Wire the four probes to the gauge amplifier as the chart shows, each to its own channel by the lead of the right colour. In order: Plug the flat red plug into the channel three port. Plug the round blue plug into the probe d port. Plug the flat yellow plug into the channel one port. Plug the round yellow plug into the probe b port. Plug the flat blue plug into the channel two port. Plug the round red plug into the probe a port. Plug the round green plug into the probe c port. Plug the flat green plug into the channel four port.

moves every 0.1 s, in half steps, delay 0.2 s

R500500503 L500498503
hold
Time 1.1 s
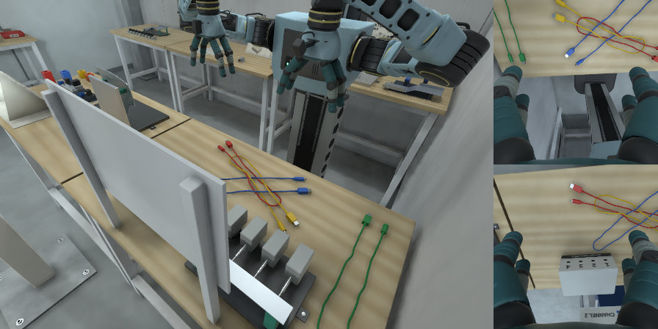C540 R477561436499600500575501434112t519434631i519566631m481566631r481434631e454540501 L538558380500600501424499565112t519566631i519434631m481434631r481566631e607537381

hold
hold
R501498501
L503500503
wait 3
R502500504t500501500i500499500m500499500r500501500
R504506504500506503500t500512500i500488500m500488500r500512500
R506516502499514504500e500494506
R509528502500526506500t500511500i500489500m500489500r500511500e499488510
R510536504501534508500t500510499i500490499m500490499r500510499e501482511
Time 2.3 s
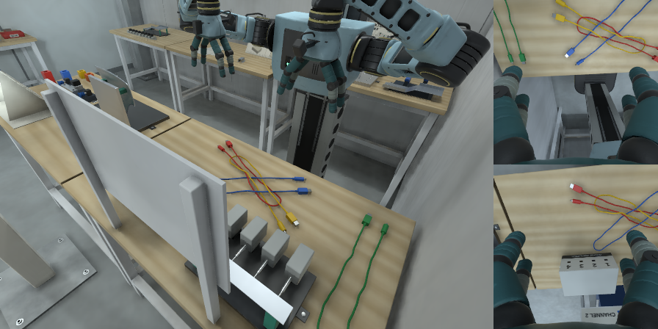C540 R477563436498600500572502431095t519445631i519556632m481556632r481444632e454540501 L538558380500600501424499565112t519566631i519434631m481434631r481566631e607537381

R512540505502540510500t500511500i500490500m500490500r500510500e502480510
R513544506501542511500t500511500i500489500m500489500r500511500e503478508
R512544505501542511500t500512500i500489500m500489500r500511500e505478507
R510542506501540511500t500512500i500489500m500489500r500511500
R510542506501540508500t500512500i500489500m500489500r500511500
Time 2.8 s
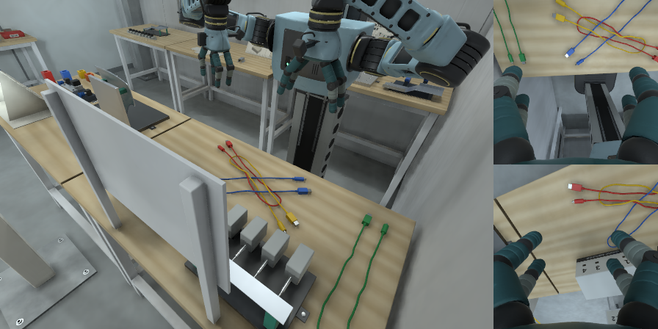C540 R479573437490599503548508412064t519461631i519541631m481541631r481459631e455535504 L538558380500600501424499565112t519566631i519434631m481434631r481566631e607537381

R512542505501540508500t500507500i500489500m500489500r500511500
R513542503501542511500t500505500i500494500m500494500r500506500
R513544503501542511500t500503500i500495500m500495500r500505500
R512544505501540511500t500503499i500496499m500496499r500504499
R512544505502540510500t500509498i500486497m500486497r500514497e506504481
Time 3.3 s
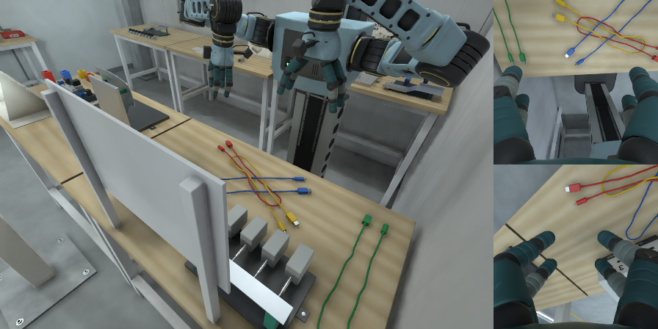C540 R481582437484598508518511402043t519472631i519530632m481530632r481470632e455535501 L538558380500600501424499565112t519566631i519434631m481434631r481566631e607537381

R512544505502540510500t500503499i500495499m500495499r500505499
R511546502501542511500t500499500i500500501m500500501r500500501
R511544502501542511500t500496501i500505501m500505501r500495501
R512544505501540511500
R512542505499540510500i500502500m500502500r500498500
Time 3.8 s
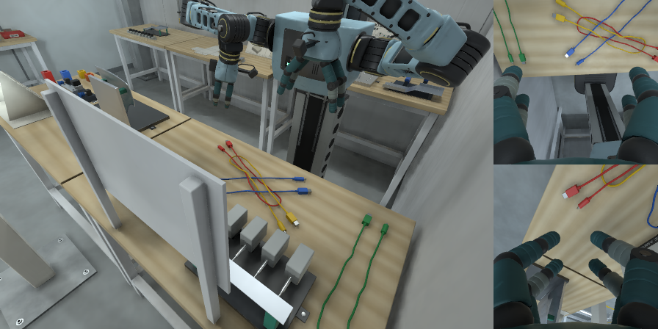C540 R483591438480597515489513401035t519474630i519525631m481525631r481475631e457537497 L538558380500600501424499565112t519566631i519434631m481434631r481566631e607537381

R512542505499540510500 L500498503
R510542504501542511500
R511542502501540511500
R511544502501540511500e511512475
R513544503501540511500
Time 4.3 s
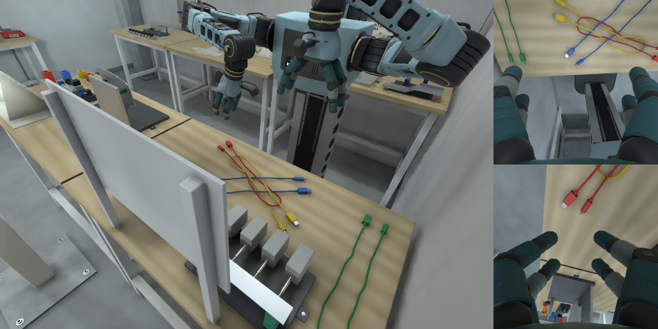C540 R486601438477595523456511411038t519473631i519527631m481527631r481473631e459540491 L538558380500600501424499565112t519566631i519434631m481434631r481566631e607537381

R512544505501542511500
R510544504499542510500
R510546504501540508500
R511546502501540508500
R513546503501540511500
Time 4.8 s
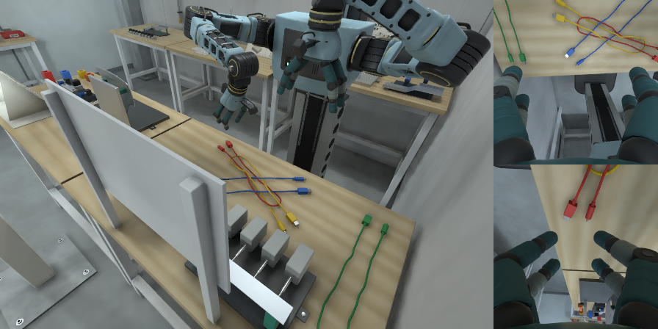C540 R488610439478593530432508427038t519473631i519527631m481527631r481473631e461544486 L538558380500600501424499565112t519566631i519434631m481434631r481566631e607536381

R511544502501540511500
R510540504499538510500e512518481
R507536504501534508500
R504528504499526507500
R504520504500518506500
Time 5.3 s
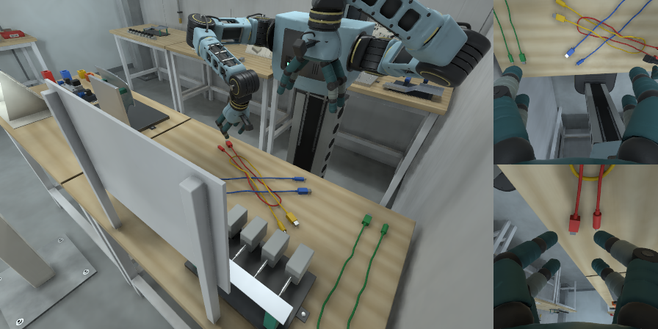C540 R490620439481591537413502450038t519473631i519527631m481527631r481473631e463549482 L538558380500600501424499565112t519566631i519434631m481434631r481566631e607536381

R503510503500510503500
hold
hold
hold
hold
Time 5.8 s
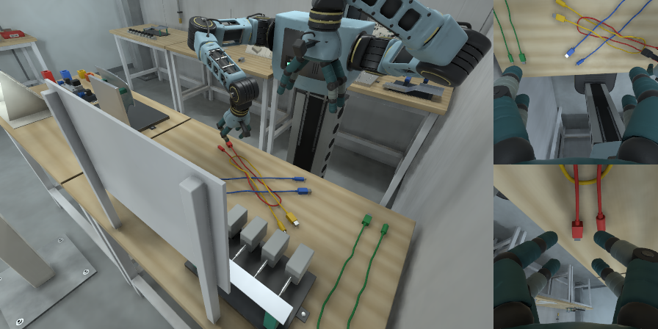C540 R491622439482590539409501458038t519473631i519527631m481527631r481473631e464550481 L538558380500600501424499565112t519566631i519434631m481434631r481566631e607536381

hold
hold
R500498506
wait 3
R500508503488500495500t500505500i500495500m500495500r500505500
R499518504477500490500
R496524507469500486500i500495500m500495500r500505500
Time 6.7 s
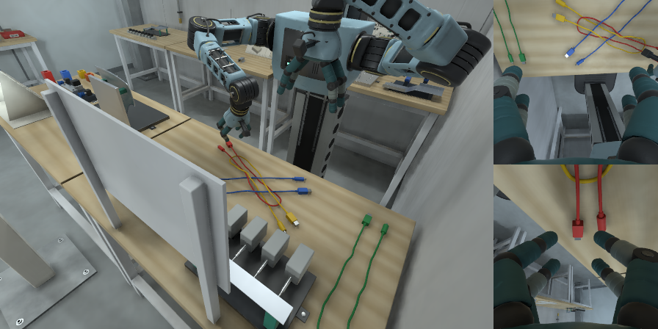C540 R491623440483591538409500458037t519474631i519527631m481527631r481473631e463550482 L538558379500600501424499565112t519566631i519434631m481434631r481566631e607536381

R492524509466500484500t500501500i500499500m500499500r500501500
R492524509466500484500t500506498i500490497m500490497r500510497
R493524507468498482500t500502500i500498500m500498500r500502500
R495526506469498483500t500506498i500490497m500490497r500510497
R496526507471498485500t500498501i500502501m500502501r500498501
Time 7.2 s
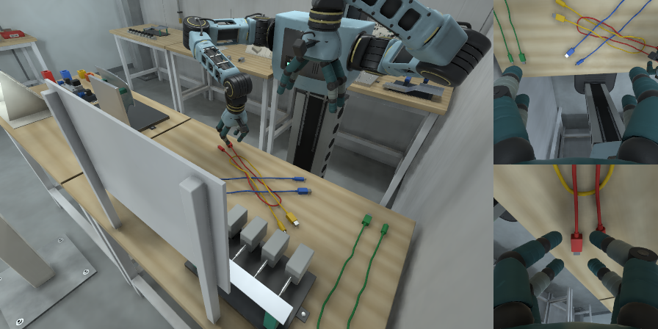C540 R490629440493599515410500457021t519481630i519518630m481518630r481482630e455552494 L538558380500600501424499565112t519566631i519434631m481434631r481566631e607536381

R498526506478500489500t500499501e483512541
R499526504
R499524504
R500520503
R500516503
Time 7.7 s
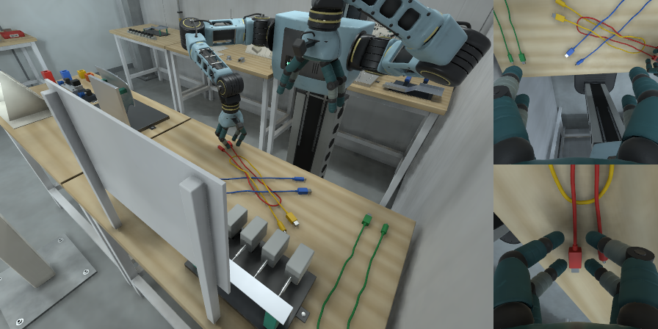C540 R490634441500600501410501457023t519480631i519519631m481519631r481481631e452555502 L538558380500600501424499565112t519566631i519434631m481434631r481566631e607536381

R501514501
hold
R501504501
hold
R500500503
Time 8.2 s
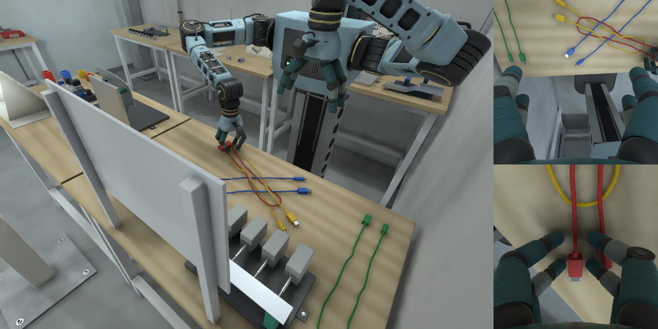C540 R490637441501600501410501457023t519480631i519520631m481520631r481480631e452557502 L538558380500600501424499565112t519566631i519434631m481434631r481566631e607536381

R500500503
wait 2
R501500501t500505500i500496500m500496500r500504500
R501502501
Rt500505500m500496500r500504500
Rt500504500i500496500m500496500r500504500
R500500503t500501500i500499500m500499500r500501500
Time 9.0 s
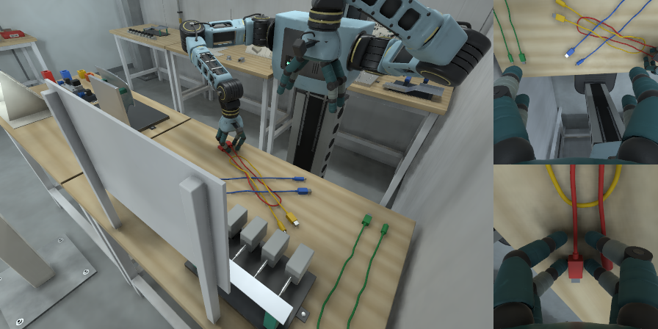C540 R490638441501600501410501457015t519485631i519516631m481516631r481484631e452557502 L538558380500600501424499565112t519566631i519434631m481434631r481566631e607536381

Rt500505498i500492497m500491497r500509497
Rt500511495i500483492m500481492r500519492
Rt500516492i500476488m500474487r500526487
Rt500513494m500474487r500526487
Rt500509496i500486493m500479490r500521490
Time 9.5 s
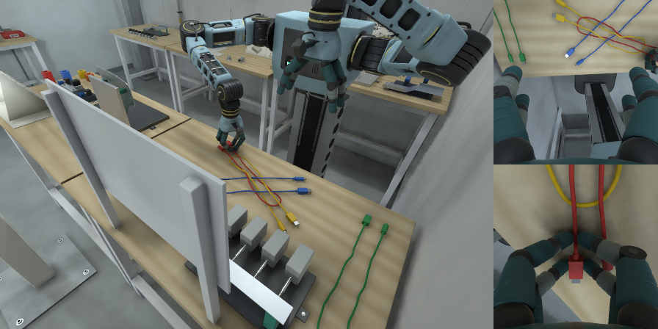C540 R490638441501600501410501457001t519491629i519508628m481514630r481486630e452557502 L538558380500600501424499565112t519566631i519434631m481434631r481566631e607536381

hold
hold
hold
hold
R501494501
R501490501
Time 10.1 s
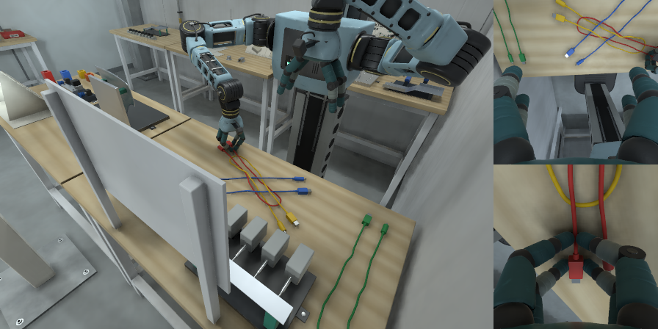C540 R490638441501600501410501457001t519491629i519508628m481514630r481486630e452557502 L538558380500600501424499565112t519566631i519434631m481434631r481566631e607536381

R501482501
R501476501i500486494
R500472500500492500500
R499470499500484500500
R496464496500472500500m500480491r500520491
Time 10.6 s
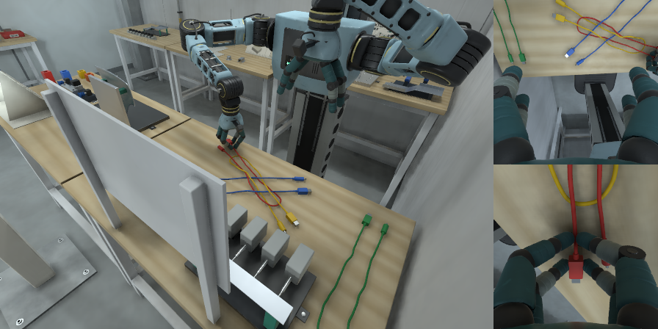C540 R490634441501600501410501456001t519491629i519508628m481514630r481486630e452555503 L538558380500600501424499565112t519566631i519434631m481434631r481566631e607536381

R494460495500464500500i500487494
R491462492500460500500t500509496
R490470491500458500500i500488494m500481491r500519491
R488480489500458500500m500481492r500519492e504486493
R488486489500458500500t500508497
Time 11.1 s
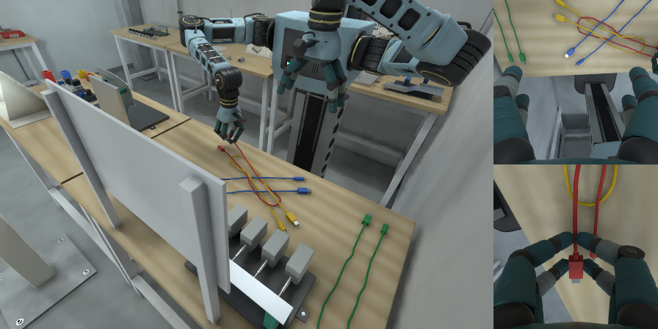C540 R488627439500600501424501435001t519491629i519508628m481514630r481486630e452552503 L538558380500600501424499565112t519566631i519434631m481434631r481566631e607536381

R487490488500458500500
R485492490500458500500i500489495m500482492r500518492
R487492491499456501500
R487492491499456501500i500490495m500483493r500517493
R488490489500456500500t500507497m500484493r500516493
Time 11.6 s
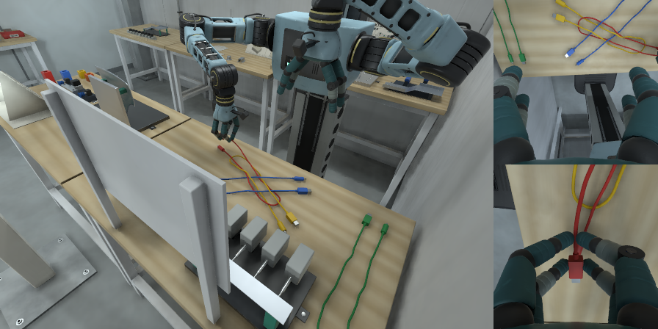C540 R485624436500600501452501412001t519491629i519508629m481514631r481486631e452551503 L538558380500600501424499565112t519566631i519434631m481434631r481566631e607536381

R488490489500458500500t500506498i500491496m500485494r500516494
R487490488500458500500i500492497r500515494
R487492488499458501500
R485494490500458500500t500505498i500492497m500486495r500514495
R484498488500456500500i500493497m500487495r500513495
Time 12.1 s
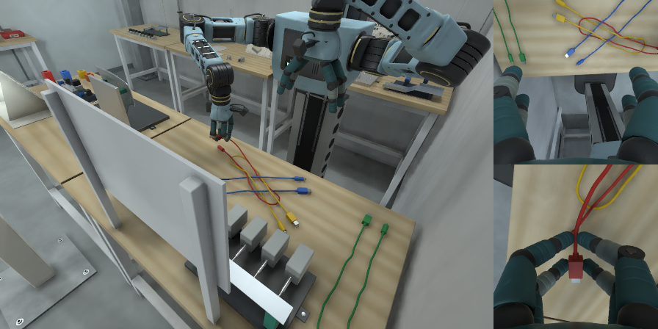C540 R482623433500600501479501402001t519491630i519509629m481514631r481485631e452551502 L538558380500600501424499565112t519566631i519434631m481434631r481566631e607536381

R484500488500456500500t500504499i500495498m500489496r500512496e502498494
R482500487499456501500t500503499i500496498r500511496
R482500487499458501500t500502499i500497499m500490497r500510497
R482500487500458500500i500497499m500491497r500509497
R482500487500458500500t500501500i500498500m500492498r500508498
